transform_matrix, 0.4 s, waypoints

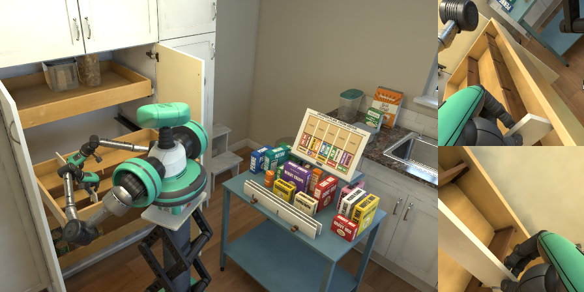R 599 0 1028, 32 -14 -94, 40 92 0, 3, tips 14 38 124, 24 55 125, 6 56 125, -10 43 56, -22 42 51. L 409 74 1030, 19 -11 -98, 37 93 -3, 0, tips 15 -36 124, 16 -53 126, 6 -45 63, -10 -43 56, -22 -42 51. Base. Camera -751 1097 2153, 36 -78 -50, -90 -44 4
right matrix: -0.857 0.401 0.325 0.599 0.375 0.916 -0.140 0.000 -0.354 0.002 -0.935 1.028; gripper: 0.003; thumb: 0.014 0.038 0.124; index: 0.024 0.055 0.125; middle: 0.006 0.056 0.125; ring: -0.010 0.043 0.056; little: -0.022 0.042 0.051
left matrix: -0.910 0.368 0.193 0.409 0.353 0.929 -0.106 0.074 -0.218 -0.028 -0.976 1.030; gripper: 0.000; thumb: 0.015 -0.036 0.124; index: 0.016 -0.053 0.126; middle: 0.006 -0.045 0.063; ring: -0.010 -0.043 0.056; little: -0.022 -0.042 0.051
base: 0.000 0.000 0.000

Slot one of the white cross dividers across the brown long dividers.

right matrix: -0.854 0.400 0.331 0.598 0.373 0.916 -0.144 0.002 -0.361 0.000 -0.932 0.997; gripper: 0.000; thumb: 0.019 0.062 0.114; index: 0.022 0.046 0.121; middle: 0.005 0.044 0.119; ring: -0.010 0.042 0.056; little: -0.021 0.042 0.051
left matrix: -0.907 0.368 0.203 0.409 0.354 0.930 -0.103 0.074 -0.227 -0.021 -0.974 0.998; thumb: 0.018 -0.059 0.114; index: 0.021 -0.030 0.115; middle: 0.006 -0.044 0.063; ring: -0.010 -0.044 0.055; little: -0.021 -0.042 0.051
